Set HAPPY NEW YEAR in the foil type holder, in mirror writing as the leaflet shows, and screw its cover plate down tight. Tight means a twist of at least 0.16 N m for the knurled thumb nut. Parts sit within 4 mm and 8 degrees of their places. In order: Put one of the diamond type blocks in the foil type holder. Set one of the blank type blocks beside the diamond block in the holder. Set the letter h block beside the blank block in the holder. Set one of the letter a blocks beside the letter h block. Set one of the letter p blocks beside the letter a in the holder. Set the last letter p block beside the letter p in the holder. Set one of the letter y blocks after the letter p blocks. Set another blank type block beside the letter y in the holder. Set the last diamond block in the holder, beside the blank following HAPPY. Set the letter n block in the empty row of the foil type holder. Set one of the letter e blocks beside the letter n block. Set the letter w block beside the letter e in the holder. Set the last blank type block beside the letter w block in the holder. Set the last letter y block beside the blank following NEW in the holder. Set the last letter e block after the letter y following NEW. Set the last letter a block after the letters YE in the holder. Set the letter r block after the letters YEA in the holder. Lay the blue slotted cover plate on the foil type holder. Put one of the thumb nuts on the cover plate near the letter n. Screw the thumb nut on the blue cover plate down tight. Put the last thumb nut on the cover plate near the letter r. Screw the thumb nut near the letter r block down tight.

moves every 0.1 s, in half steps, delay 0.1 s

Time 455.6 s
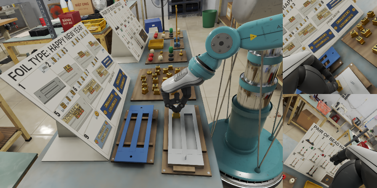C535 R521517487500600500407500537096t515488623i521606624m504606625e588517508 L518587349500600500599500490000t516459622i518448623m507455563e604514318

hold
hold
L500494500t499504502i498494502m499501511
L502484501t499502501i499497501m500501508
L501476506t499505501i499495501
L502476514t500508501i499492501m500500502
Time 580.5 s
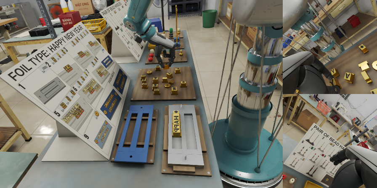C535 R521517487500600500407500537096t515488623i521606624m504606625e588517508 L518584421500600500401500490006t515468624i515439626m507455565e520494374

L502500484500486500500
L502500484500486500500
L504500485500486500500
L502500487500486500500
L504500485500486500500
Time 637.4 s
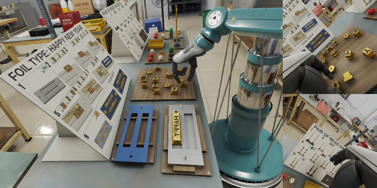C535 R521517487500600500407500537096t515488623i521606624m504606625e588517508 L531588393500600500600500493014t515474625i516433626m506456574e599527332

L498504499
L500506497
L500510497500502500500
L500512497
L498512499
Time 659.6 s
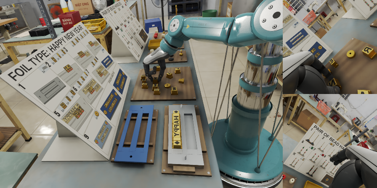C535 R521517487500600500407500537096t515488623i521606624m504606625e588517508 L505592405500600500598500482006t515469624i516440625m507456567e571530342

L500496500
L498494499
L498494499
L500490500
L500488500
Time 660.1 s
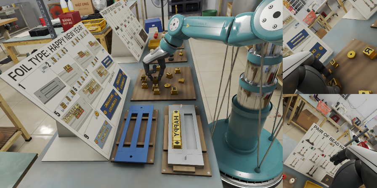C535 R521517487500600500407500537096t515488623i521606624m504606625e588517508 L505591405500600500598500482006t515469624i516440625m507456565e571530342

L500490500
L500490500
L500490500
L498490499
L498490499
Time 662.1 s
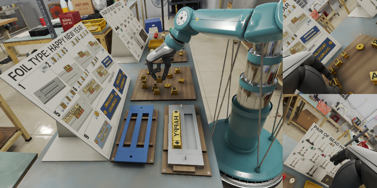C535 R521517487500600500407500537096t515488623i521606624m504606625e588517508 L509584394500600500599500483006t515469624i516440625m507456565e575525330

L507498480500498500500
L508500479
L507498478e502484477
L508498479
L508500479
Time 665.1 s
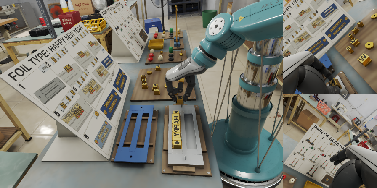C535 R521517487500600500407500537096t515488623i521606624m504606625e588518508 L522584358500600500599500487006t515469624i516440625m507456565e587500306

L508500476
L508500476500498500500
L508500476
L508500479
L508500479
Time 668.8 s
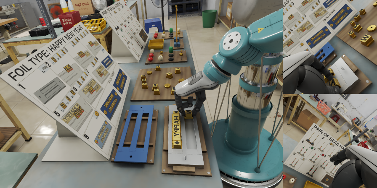C535 R521517487500600500407500537096t515488623i521606624m504606625e588518508 L527590348500600500599500489006t515469624i516440626m507456565e593498304

Lt500495499i501505499m500499500
Lt500498500i500502500m500499500
Lt500501500i500499500m500501500
Lt500501500i500499500m500501500
Lt500502500i500498500
Lt500502500
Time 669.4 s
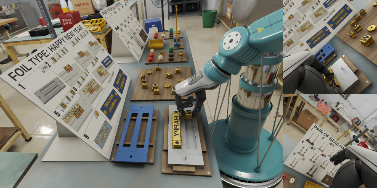C535 R521517487500600500407500537096t515488623i521606624m504606625e588518508 L527590348500600500599500489008t515471624i516439626m507456565e593498304

Li499498500
Lt500500499i499498500
Lt500499500
Li500498500
Li500498499
hold
Li500498500m500500502
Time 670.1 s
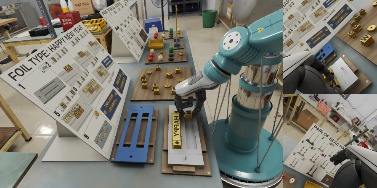C535 R521517487500600500407500537096t515488623i521606624m504606625e588518508 L527590348500600500599500489010t515471624i515436625m507456565e593498304

Li500499501
Lm500500502
Lm500500502
L500498500
L501494498
L500490497m500500502
L498486499
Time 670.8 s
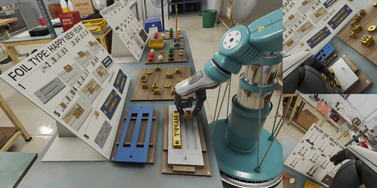C535 R521517487500600500407500537096t515488623i521606624m504606625e588518508 L527589348500600500599500489011t515471624i515435626m507457568e593498304

L499480502m499500502
L499476502m499500502e490478490
L495474506m500500502
L494480511t500502500i500498500m500500502
L487488520t500503500m500500502
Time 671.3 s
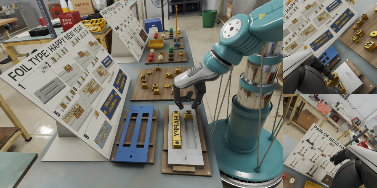C535 R521517487500600500407500537096t515488623i521606624m504606625e588517508 L526583349500600500599500489011t515471624i515434626m506457571e591493302

L482496531m500500502
L476500542m500500502
L474500548
L472498551
L473498550
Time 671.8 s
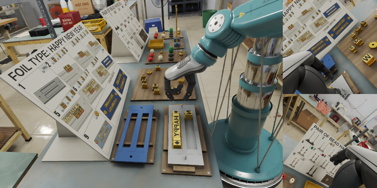C535 R521517487500600500407500537096t515488623i521606624m504606625e588517508 L520582360500600500599500489014t515474624i515433626m506457574e585501306

L474500551
L476502549
L474500551
L473498552
L475498554
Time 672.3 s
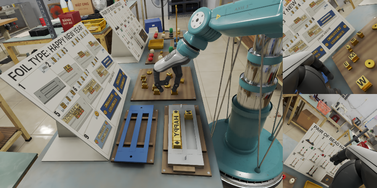C535 R521517487500600500407500537096t515488623i521606624m504606625e588517508 L513582374500600500599500489014t515474624i515433626m506457574e580512315

L475498554
L475500554e473534540
L473502552
L473500552
L472496554
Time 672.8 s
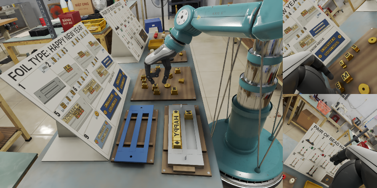C535 R521517487500600500407500537096t515488623i521606624m504606625e588517508 L506582388500600500599500489014t515474624i515433626m506457574e573521326

L475498554
L473498552
L474500551
L474500551
L474500551
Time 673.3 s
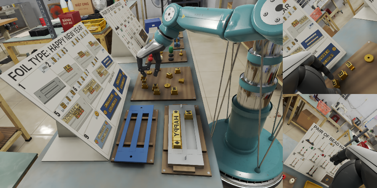C535 R521517487500600500407500537096t515488623i521606624m504606625e588517508 L500582400500600500599500489014t515474624i515433626m506457574e568527337

L473500550
L475502546
L478504539
L485512526
L494520515
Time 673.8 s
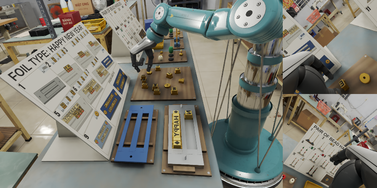C535 R521517487500600500407500537096t515488623i521606624m504606625e588517508 L493583413500600500599500489014t515474624i515433626m506457574e562530351

L497522508
L498518503
L500512500
hold
hold
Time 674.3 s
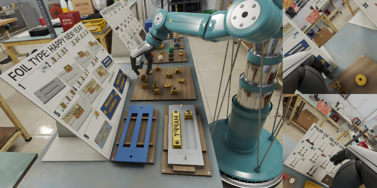C535 R521517487500600500407500537096t515488623i521606624m504606625e588517508 L493587414500600500599500489014t515474624i515433626m506457574e562531353

hold
L500502500
L500504500
L500508500500502500500
L501512498
L500512497
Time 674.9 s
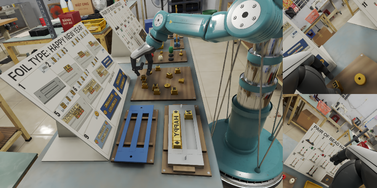C535 R521517487500600500407500537096t515488623i521606624m504606625e588517508 L493589414500600500599500488014t515474624i515433626m506457574e562531353

L500512500
L502510501
L502508501
hold
L500500500
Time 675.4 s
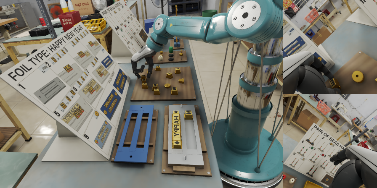C535 R521517487500600500407500537096t515488623i521606624m504606625e588517508 L493591414500600500599500488014t515474624i515433626m506457574e563531354

Lt500497500i500504500
Lt500494500i500507500
hold
Lt500495500i500507500
Lt500499500i500503499
Lt501496499i501507498m500499499
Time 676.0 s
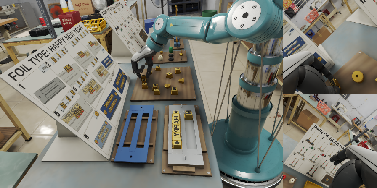C535 R521517487500600500407500537096t515488623i521606624m504606625e588517508 L493591414500600500599500488007t515469625i515439626m506457574e563531354

Lt501493498i502508497m500500497
Li501507498
Lt500492498i501508498m500500497
Lm500500497
Lm500500497
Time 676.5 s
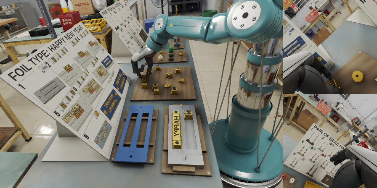C535 R521517487500600500407500537096t515488623i521606624m504606625e588517508 L493591414500600500599500488006t515469625i516440626m506456570e563531354

hold
Lt501492498m500500497
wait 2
L500498500m500499498
L499496502
L497494500
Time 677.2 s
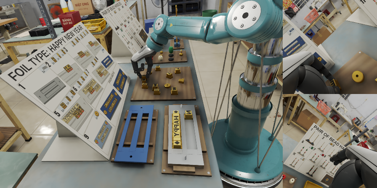C535 R521517487500600500407500537096t515488623i521606624m504606625e588517508 L493591414500600500599500488006t515469625i516441626m507456566e563531354

L497492500
L498492499
L501490498
L501490498e495494494
L500490500e495494494
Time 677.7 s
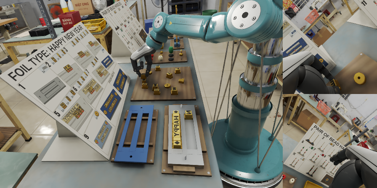C535 R521517487500600500407500537096t515488623i521606624m504606625e588517508 L493589414500600500599500488006t515469625i516440626m507455565e562531353

L500490500
L502490501
L501490498
L501490498
L505488496
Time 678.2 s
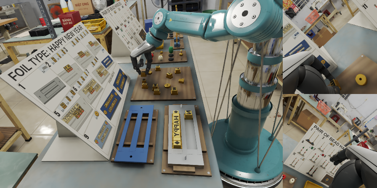C535 R521517487500600500407500537096t515488623i521606624m504606625e588517508 L493586413500600500599500488006t515469625i516440626m507455565e561530352

L510490493
L516494492
L519496492
L518496489
L519498484
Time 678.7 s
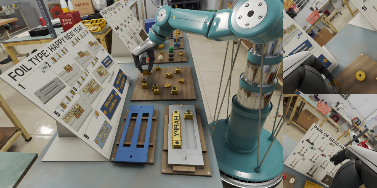C535 R521517487500600500407500537096t515488623i521606624m504606625e588517508 L497584412500600500599500488006t515469625i516440626m507455565e564530348

L519500484
L519500484
L518500483
L519500482
L519500482
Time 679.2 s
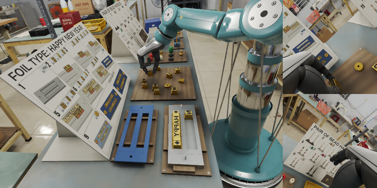C535 R521517487500600500407500537096t515488623i521606624m504606625e588517508 L501584408500600500599500488006t515469625i516440626m507455565e567530344

L519500482
L517502480
L517500480
L517500480
L516500479
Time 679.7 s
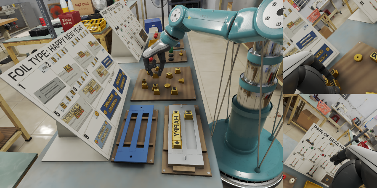C535 R521517487500600500407500537096t515488623i521606624m504606625e588517508 L506584402500600500599500488006t515469625i516440626m507455565e572528338

L517500478e508490476
L516500479500498500500e506488475
L516502479e510490477
L514502478
L512500477
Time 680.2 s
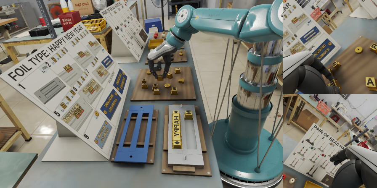C535 R521517487500600500407500537096t515488623i521606624m504606625e588517508 L510584397500600500599500488006t515469625i516440626m507455565e574526333

L511500478
L511502478
L511502478
L512500477
L508498479
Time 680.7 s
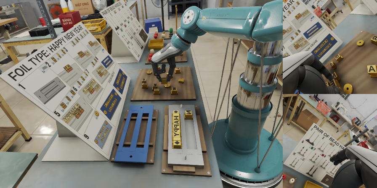C535 R521517487500600500407500537096t515488623i521606624m504606625e588517508 L514585390500600500599500489006t515469625i516440626m507455565e578522326

L506500485
L504500488
L504500491
hold
hold
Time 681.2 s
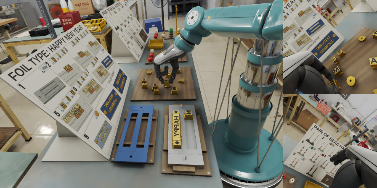C535 R521517487500600500407500537096t515488623i521606624m504606625e588517508 L515584387500600500599500488006t515469625i516440626m507455565e579520324

hold
L501500498
L502500494
L503498490
L505498486
L508498483
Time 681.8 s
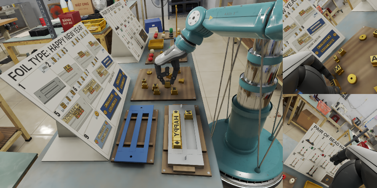C535 R521517487500600500407500537096t515488623i521606624m504606625e588517508 L516584385500600500599500489006t515469625i516440626m507455565e579520323

L508500479
L510500477
L510500477
L510500477
L508500476
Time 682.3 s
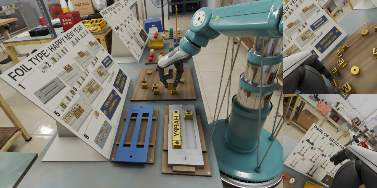C535 R521517487500600500407500537096t515488623i521606624m504606625e588517508 L518584379500600500599500489006t515469625i516440626m507455565e582515317

L506500475
L506500475
L508500476
L508502476
L508502473
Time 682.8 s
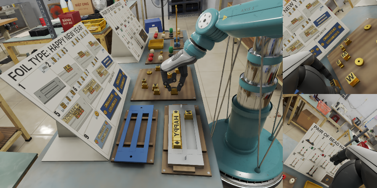C535 R521517487500600500407500537096t515488623i521606624m504606625e588517508 L520584373500600500599500489006t515469625i516440626m507455565e583511313

L506500472
L506500472
L506500472
L506500475e499478484
L505500476e498478486
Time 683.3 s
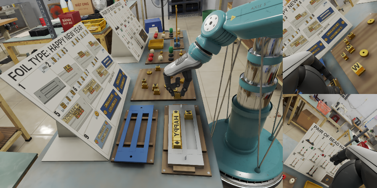C535 R521517487500600500407500537096t515488623i521606624m504606625e588517508 L522584366500600500599500488006t515469625i516440626m507455565e585506309

L505500476e501480488
L504500475
L505502474
L505500474500498500500
L506498472
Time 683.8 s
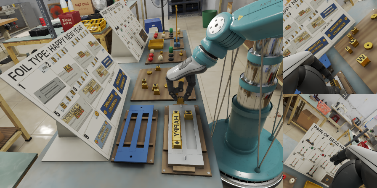C535 R521517487500600500407500537096t515488623i521606624m504606625e588517508 L523585359500600500599500489006t515469625i516440626m507455565e585500306

L505498474
L506500475
L505500476
L504500475t502492498i501507498
L504500475
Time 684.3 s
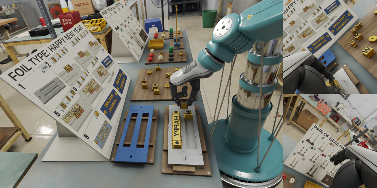C535 R521517487500600500407500537096t515488623i521606624m504606625e588517508 L524584352500600500599500489006t515469625i516440626m507455565e587494303

L506500475
L506500475
L506502475
L504502475e500484493
L503504480
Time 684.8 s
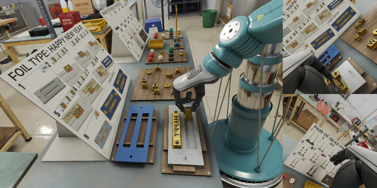C535 R521517487500600500407500537096t515488623i521606624m504606625e588517508 L526585345500600500599500489006t516469625i516440626m507455565e588490301

L501508486
L502508494
L501508498
L502508501
L499508502
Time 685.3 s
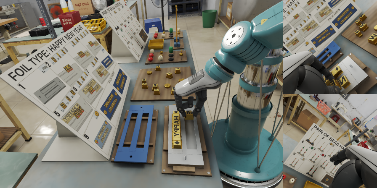C535 R521517487500600500407500537096t515488623i521606624m504606625e588517508 L526587343500600500599500489006t516469625i516440626m507455565e589491301

hold
L500502500
L500502500
hold
hold
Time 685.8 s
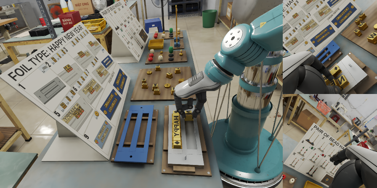C535 R521517487500600500407500537096t515488623i521606624m504606625e588517508 L526588343500600500599500489006t516469625i516440626m507455565e589492301

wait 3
L500500503499502502500
L501500506497504500500
hold
L499500502500502500500
L500500500t500492498
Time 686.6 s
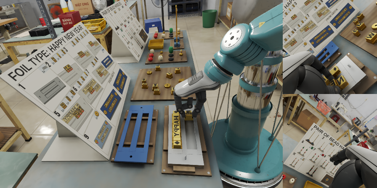C535 R521517487500600500407500537096t515488623i521606624m504606625e588517508 L526588344499600499599500487006t516469625i516440626m507455565e589492301

hold
hold
hold
hold
L500502500
L500504500
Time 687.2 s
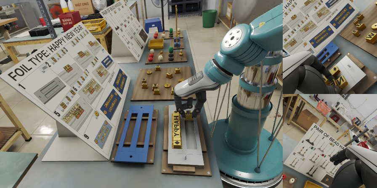C535 R521517487500600500407500537096t515488623i521606624m504606625e588517508 L526588344499600499599501487006t515469625i516440626m507455565e589492301

L500506500
L500506500
L500506500
L500504500
L500502500
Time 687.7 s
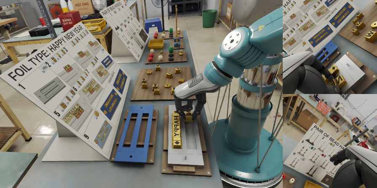C535 R521517487500600500407500537096t515488623i521606624m504606625e588517508 L526589344499600499599501487006t515469625i516440626m507455565e589493302

L500502500
hold
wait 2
Lt500496499i501504499
Lt501500500i500501500
Lt500501500i500499500
